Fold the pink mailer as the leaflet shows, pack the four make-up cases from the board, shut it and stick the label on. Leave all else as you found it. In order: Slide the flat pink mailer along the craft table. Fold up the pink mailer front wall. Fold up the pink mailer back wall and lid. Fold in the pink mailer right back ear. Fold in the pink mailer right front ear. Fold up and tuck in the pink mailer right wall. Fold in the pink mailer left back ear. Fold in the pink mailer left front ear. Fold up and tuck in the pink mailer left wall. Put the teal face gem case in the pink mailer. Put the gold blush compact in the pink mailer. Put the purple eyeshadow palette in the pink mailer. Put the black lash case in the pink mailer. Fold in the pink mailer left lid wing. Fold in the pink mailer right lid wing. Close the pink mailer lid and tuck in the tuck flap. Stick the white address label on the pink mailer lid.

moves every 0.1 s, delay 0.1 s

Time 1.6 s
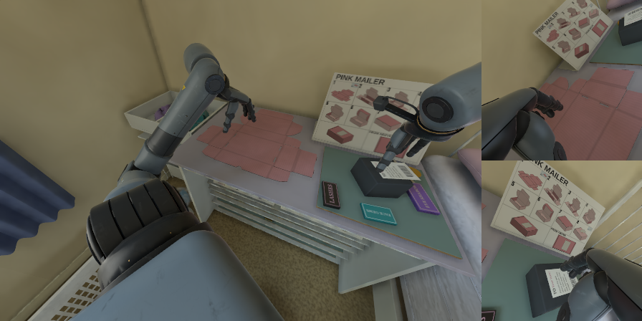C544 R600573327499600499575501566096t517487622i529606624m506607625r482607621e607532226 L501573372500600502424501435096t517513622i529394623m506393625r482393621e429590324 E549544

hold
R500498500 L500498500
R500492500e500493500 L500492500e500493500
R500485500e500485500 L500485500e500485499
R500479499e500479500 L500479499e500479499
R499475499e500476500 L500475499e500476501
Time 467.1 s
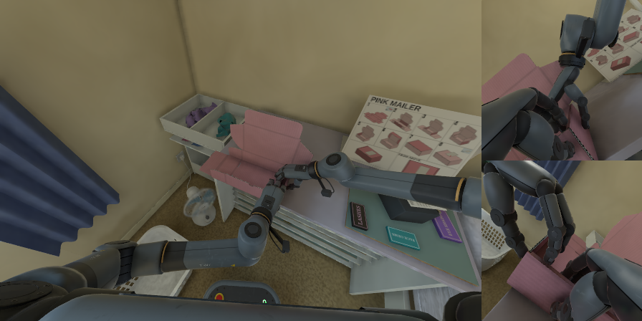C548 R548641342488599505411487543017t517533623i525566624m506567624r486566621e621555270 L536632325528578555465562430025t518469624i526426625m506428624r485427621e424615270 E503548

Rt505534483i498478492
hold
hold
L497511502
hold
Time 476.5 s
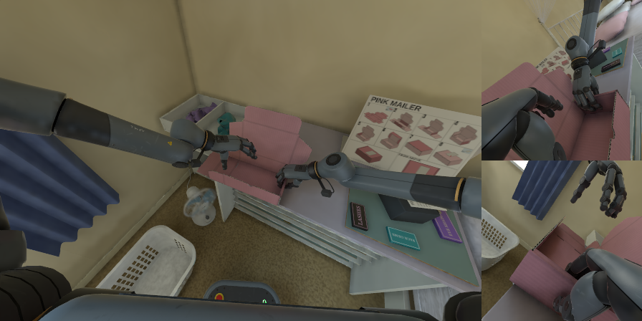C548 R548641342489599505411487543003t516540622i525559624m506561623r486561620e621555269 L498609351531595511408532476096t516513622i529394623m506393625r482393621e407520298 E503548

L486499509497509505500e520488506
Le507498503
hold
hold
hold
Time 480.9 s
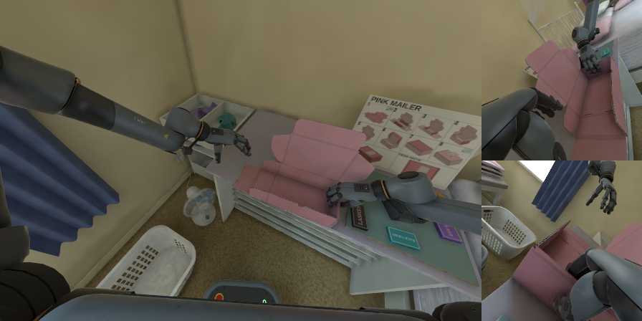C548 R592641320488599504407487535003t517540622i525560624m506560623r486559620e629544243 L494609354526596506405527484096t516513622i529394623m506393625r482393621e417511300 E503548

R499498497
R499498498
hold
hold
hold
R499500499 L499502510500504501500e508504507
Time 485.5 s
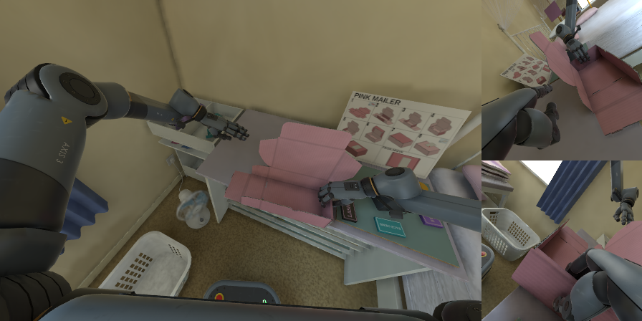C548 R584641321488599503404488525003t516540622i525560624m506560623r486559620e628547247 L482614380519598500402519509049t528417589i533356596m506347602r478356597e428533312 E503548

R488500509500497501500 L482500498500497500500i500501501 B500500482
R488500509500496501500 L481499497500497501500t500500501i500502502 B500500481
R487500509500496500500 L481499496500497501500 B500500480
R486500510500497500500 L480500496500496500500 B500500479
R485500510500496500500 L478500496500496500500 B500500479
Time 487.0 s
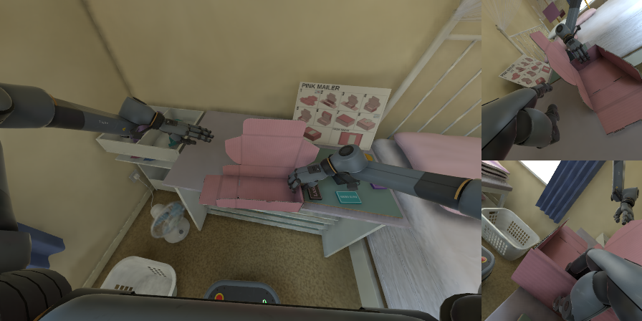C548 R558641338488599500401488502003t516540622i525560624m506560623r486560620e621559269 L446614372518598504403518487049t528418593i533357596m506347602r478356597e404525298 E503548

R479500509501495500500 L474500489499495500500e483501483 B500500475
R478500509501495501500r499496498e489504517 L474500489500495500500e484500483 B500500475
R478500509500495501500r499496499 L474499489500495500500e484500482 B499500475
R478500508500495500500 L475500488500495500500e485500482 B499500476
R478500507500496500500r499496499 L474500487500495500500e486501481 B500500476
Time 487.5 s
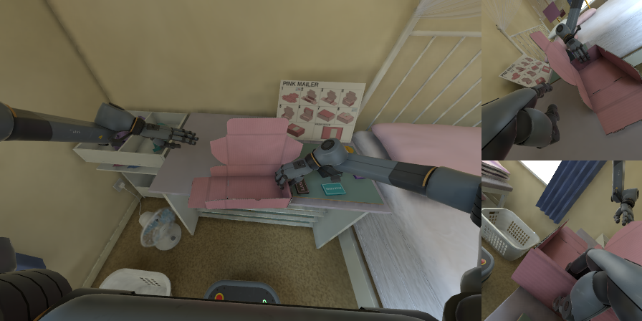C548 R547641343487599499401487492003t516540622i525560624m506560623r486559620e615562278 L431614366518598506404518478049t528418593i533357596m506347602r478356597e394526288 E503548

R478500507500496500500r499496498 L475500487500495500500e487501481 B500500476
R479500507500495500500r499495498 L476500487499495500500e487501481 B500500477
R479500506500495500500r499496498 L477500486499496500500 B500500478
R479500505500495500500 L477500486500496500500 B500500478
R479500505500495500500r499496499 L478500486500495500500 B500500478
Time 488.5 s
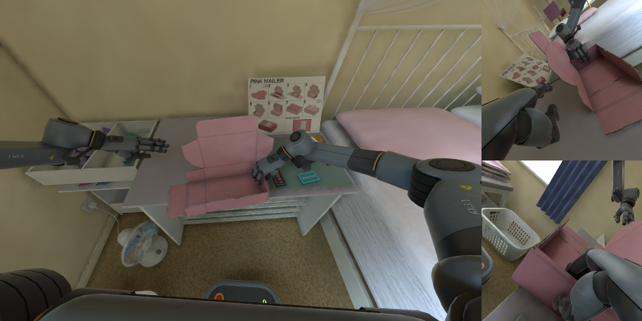C548 R524641349488599497404488475003t516540622i525560624m506560623r486559620e599566293 L407614352516598509410518461049t528418593i533357596m506347602r478356597e382527268 E503548

R483500502500496501500 L483500488500497500500 B500500484
R484500502500497501500 L485500488500497500500 B500500485
R485500502500497500500 L485500488500497500500 B500500486
R486500502500497500500 L487500489500497500500 B500500487
R487500502500497500500 L488500490500497500500 B500500489
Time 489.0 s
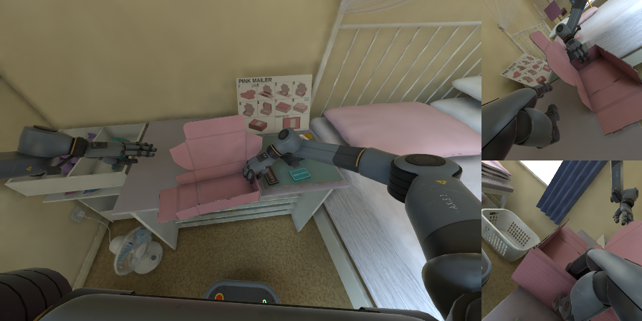C548 R515641350488599496406487469003t516540622i525560624m506560623r486559620e592567298 L398614345516598510412518456049t528418593i533357596m506347602r478356597e379528260 E503548

R488500501500497500500 L489500490500497500500 B500500490
R489500501 L490500491 B500500491
R490500500500498500500 L491500492500498500500 B500500492
R492500500500498500500 L492500493499498500500 B500500494
R493500500500498500500 L493500494499498500500 B500500496
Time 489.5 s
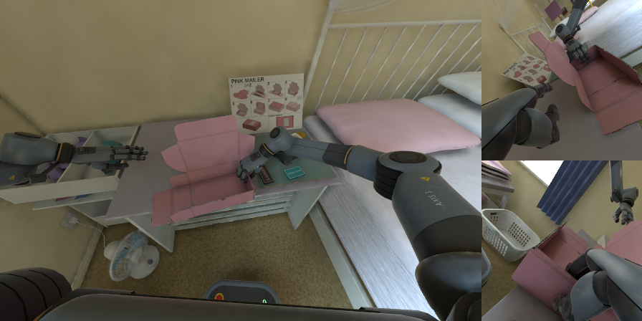C548 R509641351489599495407488465003t516540622i525560624m506560623r486559620e587568300 L392614340515598511414518452049t528418593i533357596m506347602r478356597e378530253 E503548

R494500501 L494500495 B500500496
R495500500 L496500496500499500500
R496500500500499500500 L497500497
R497500500 L498500497
R497500500 L498500498500499500500
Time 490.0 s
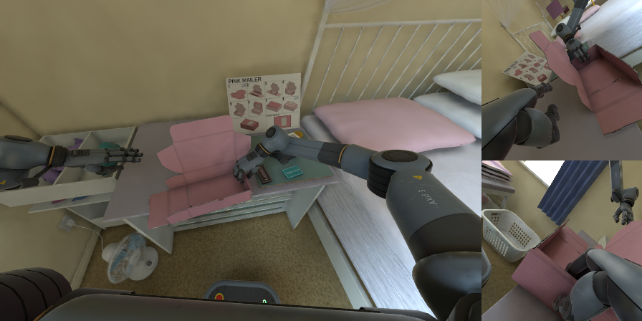C548 R506641351489599495408488463003t516540622i525560624m506560623r486559620e584568302 L389614337515598510416518449049t528418593i533357596m506347602r478356597e377530250 E503548

hold
hold
L500499500
hold
hold
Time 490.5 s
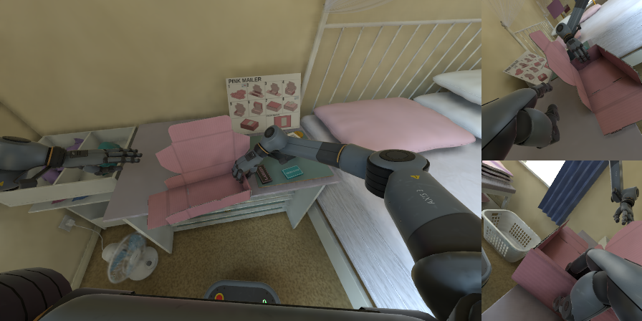C548 R505641351489599495408488462003t516540622i525560624m506560623r486559620e583569302 L389614337515598511416518449049t528418593i533357596m506347602r478356597e377531249 E503548

hold
Rt503514495i500490496m500496498r500498499
Rt500501500i500499500m500499500r500499500
Rt500499500i500501500m500501500r500501500
Rt500499500i500502500m500502500r500502500
Rt500499500i500502500m500502500r500503500
Rt500498500i500502500m500503500r500503500
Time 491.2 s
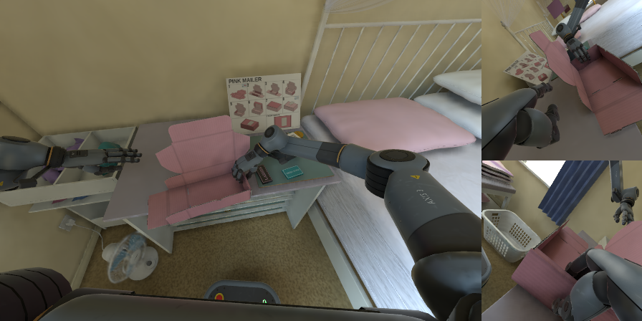C548 R505641351489599495408488462008t516537623i525562624m506562623r486561620e583568302 L389614337515598511416518448049t528418593i533357596m506347602r478356597e377531249 E503548

Rt500488500i501509500m500509500r499509500
Rt501481500i501514500m500514501r499511501
Rt501479501i502517500m500517501r499513501
Rt500481500i502517500m500518500r499514501
Rt500482500i502517500m500519500r499516501
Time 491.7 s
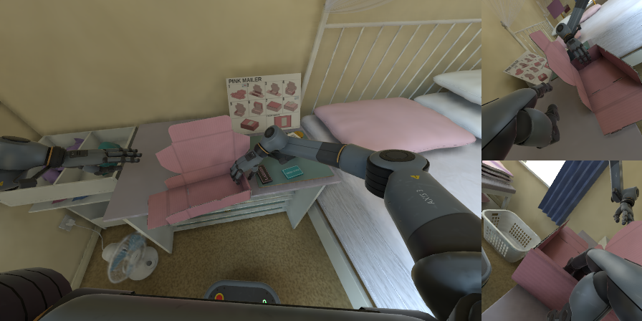C548 R505641351489599495408488462045t517517623i526579625m506579625r485575621e583569302 L389614337515598511416518449049t528418593i533357596m506347602r478356597e377531249 E503548

Rt500482500i502517500m500518500r498519500
Rt500483500i501514500m500518500r498518499
Rt500484498i501510499m500513500r499515499
Ri501507499
Ri500505499r499507500
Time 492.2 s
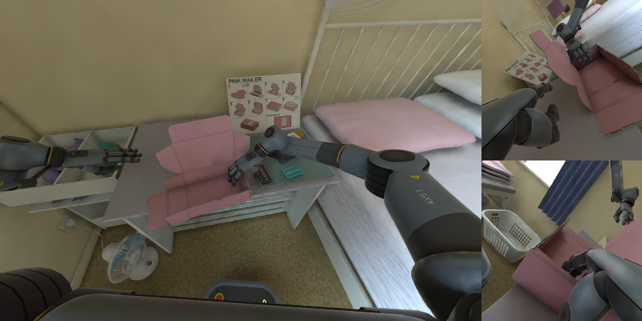C548 R505641351489599495408488462096t517490623i529602624m506606625r482602621e583569302 L389614337515598511416518449049t528418593i533357596m506347602r478356597e377531249 E503548

hold
Rr500502500
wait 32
R497500500501502498500
R492499501502505495500
R491499501502505495500
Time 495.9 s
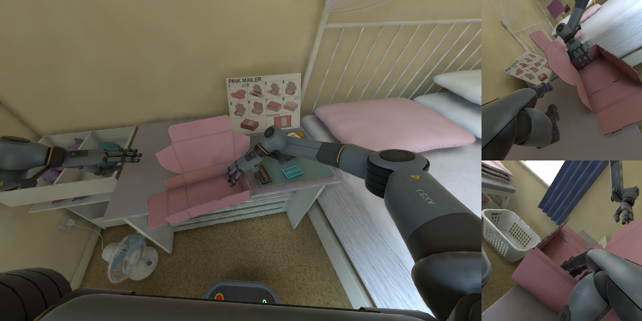C548 R505642351490599496408489463096t517487622i529606623m506607625r482607621e583568302 L389614337515598511416518449049t528418593i533357596m506347602r478356597e377531249 E503548

R495499500
R499500499501500499500
hold
hold
hold
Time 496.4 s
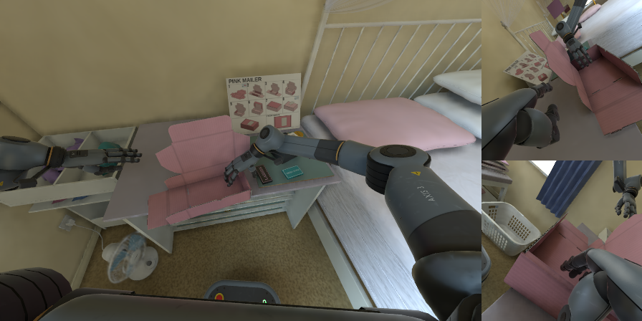C548 R503641351495600498406494467096t517487622i529606623m506607625r482607621e582566303 L389614337515598511416518449049t528418593i533357596m506347602r478356597e377531249 E503548

hold
hold
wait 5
R499501500 L502509505499504502500
R499502500500500499500 L503518510498509504500
R498503501 L504523513498511505500e506501535
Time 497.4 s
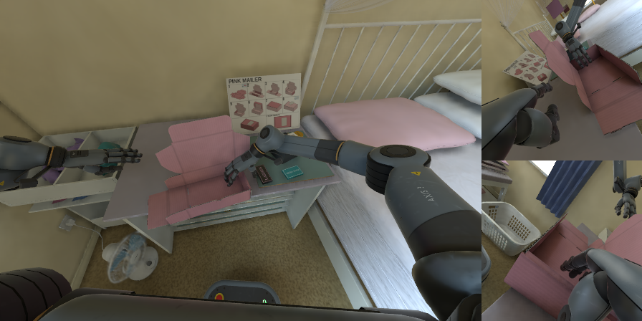C548 R503641352495600498406494467096t517487622i529606623m506607625r482607621e582566303 L389615338514599510415517450049t528418593i533357596m506347602r478356597e377530252 E503548

R498502501501500499500 L503523513498511505500e506506532
R498501499501500499500 L503523512498510505500e506509530
R499501499501500498500 L503522512499510505500e506512528
R499502499 L503522511499510505500e507514526
R498502500 L504522512498510505500e508516524
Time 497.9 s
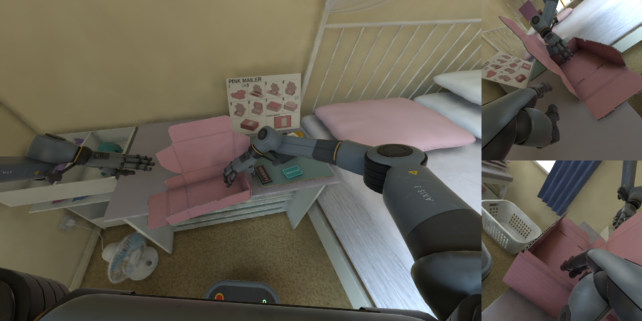C548 R502643352497600499406497467096t517487622i529606623m506607625r482607621e581566303 L390628344507600504406508468049t528418593i533357596m506347602r478356597e381534270 E503548

R498502500500500499500 L507521511499508504500e506517520
R499502499 L511521508499506503500e505516514
R499502499501501499500 L514519505e503514509
R499502499501500498500 L517518504e501513505
R499501500 L517518504e501512504
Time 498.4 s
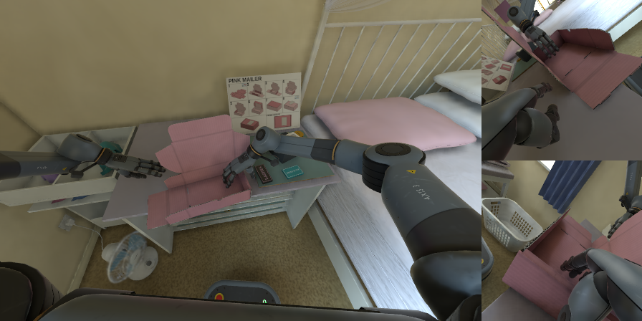C548 R501643351499600500405499467096t517487622i529606623m506607625r482607621e581565304 L395639349501600501402501481049t528418593i533357596m506347602r478356597e384542279 E503548

R498502499500500499500 L516518503
L510511502
R500500500
hold
hold
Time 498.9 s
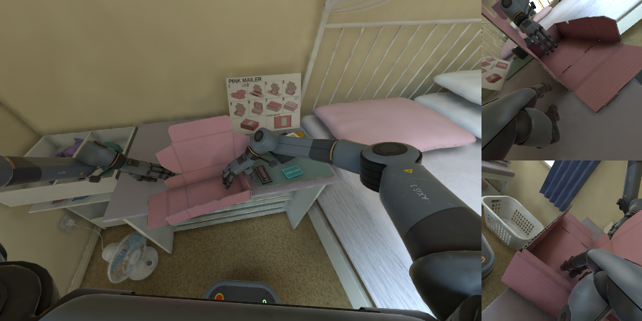C548 R501645351501600500406501467096t517487622i529606623m506607625r482607621e579565304 L401646350501600501402501480049t528418593i533357596m506347602r478356597e385547281 E503548

hold
hold
hold
R500500500
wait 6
R500503500
R500506500
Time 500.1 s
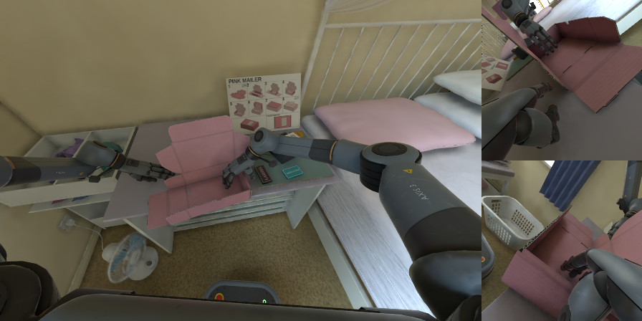C548 R501645351501600500406501467096t517487622i529606623m506607625r482607621e579566304 L401646350501600501402501480049t528418593i533357596m506347602r478356597e385546281 E503548

R500507500
R500507500
R500507499
R500509499
R500511500
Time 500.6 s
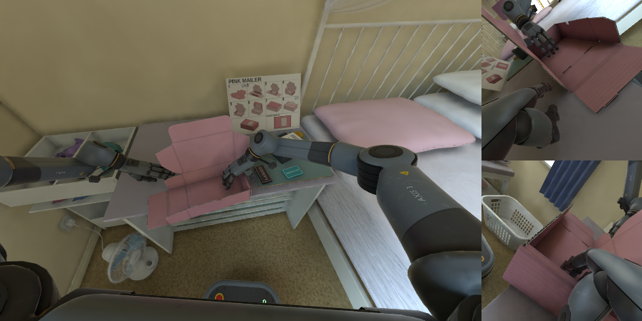C548 R500647352500600500406500467096t517487622i529606623m506607624r482607621e578568304 L401646351501600501402501480049t528418593i533357596m506347602r478356597e385547282 E503548

R500511500 L500501501
R500512499
R500512499m500500502
R501513500
hold
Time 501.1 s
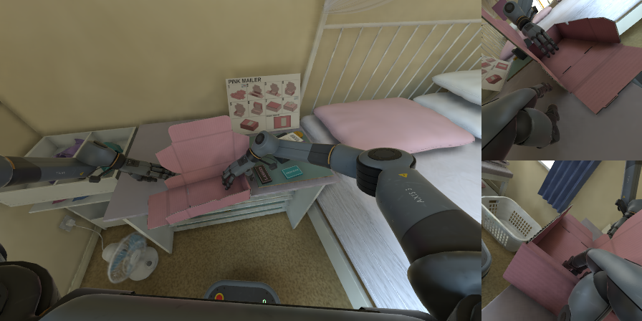C548 R500648352497600500406497467096t517487622i529606623m506607623r482607621e578569304 L401646351501600501402501480049t528418593i533357596m506347602r478356597e385547282 E503548

R500514499
hold
Rt501501500m500500503
hold
hold
hold
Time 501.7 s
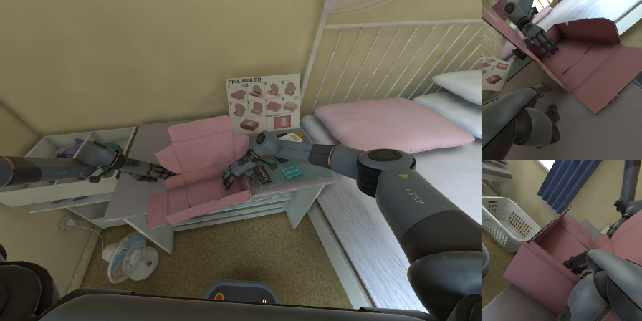C548 R500648352496600500406496467096t517487621i529606623m506607624r482607621e578569304 L401646351501600502402501480049t528418593i533357596m506347602r478356597e384547282 E503548

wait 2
Rt500502500
hold
Rt501503501m500501502
Rt501504502
Rt501505502
Rt501505501
Rt500504500
Rt500502500
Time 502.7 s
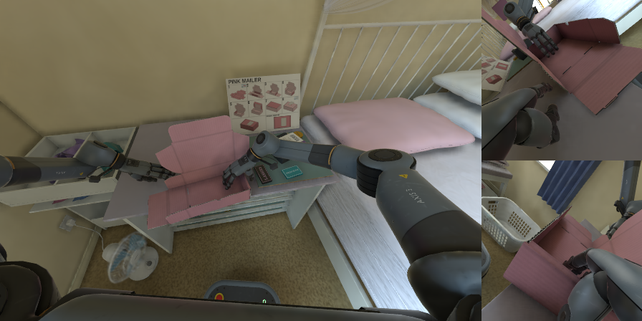C548 R500647352496600500406496467096t518490622i529606623m506607625r482607621e579569304 L401646351501600502402501480049t528418593i533357596m506347602r478356597e384547282 E503548

R499515499
hold
Rt500502501m500501501
hold
Rt500502500
Rt500501500
Rm500501501
hold
hold
Rm500501501
Rt500502500
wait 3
